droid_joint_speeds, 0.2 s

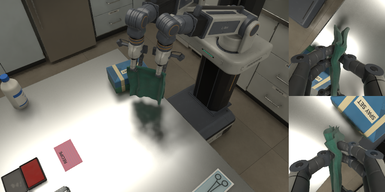R joints -27 105 171 -3 -105 168, 564 83 1076, 2 -4 -100, -79 -62 0, 0, tips 0 -7 143, 12 8 145, -12 8 144. L joints 2 110 45 4 -107 -143, 499 169 1076, 4 -6 -100, 79 62 0, 0, tips 0 7 143, 12 -7 145, -12 -8 145. Torso joints 655. Camera 963 734 1810, -36 -53 -77, -82 57 0

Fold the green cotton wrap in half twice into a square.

[0.00, 0.00, 0.000, 0.00, 0.00, 0.00, 1.00, 0.000, 0.000, 0.000, 0.000, 0.000, 0.000, 0.000, 0.000, 0.000, 0.00, 0.00, 0.000, 0.00, 0.00, 0.00, 1.00, 0.000, 0.000, 0.000, 0.000, 0.000, 0.000, 0.000, 0.000, 0.000, 0.000]
